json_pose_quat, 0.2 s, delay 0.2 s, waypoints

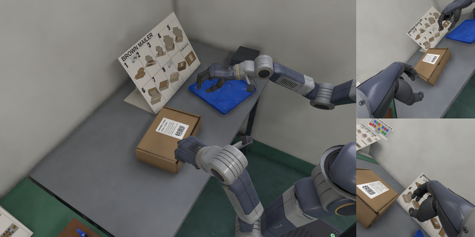R 633 -5 177, 48 32 -82, 68 45 58, 24, tips 15 27 124, 24 66 126, 6 66 125, -10 41 66, -21 39 60. L 442 295 209, 20 -4 -98, -96 20 -21, 40, tips 15 -19 125, 24 -74 125, 7 -75 125, -10 -40 66, -22 -39 59. Base. Camera 137 635 922, 47 -46 -75, -74 -67 -6
{"right": {"position": [0.633, -0.005, 0.177], "rotation": [0.143, 0.452, 0.839, 0.265], "gripper": 0.024, "thumb": [0.015, 0.027, 0.124], "index": [0.024, 0.066, 0.126], "middle": [0.006, 0.066, 0.125], "ring": [-0.010, 0.041, 0.066], "little": [-0.021, 0.039, 0.060]}, "left": {"position": [0.442, 0.295, 0.209], "rotation": [0.066, -0.628, 0.771, -0.080], "gripper": 0.040, "thumb": [0.015, -0.019, 0.125], "index": [0.024, -0.074, 0.125], "middle": [0.007, -0.075, 0.125], "ring": [-0.010, -0.040, 0.066], "little": [-0.022, -0.039, 0.059]}, "base": [0.000, 0.000, 0.000]}

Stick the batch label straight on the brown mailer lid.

{"done": true}
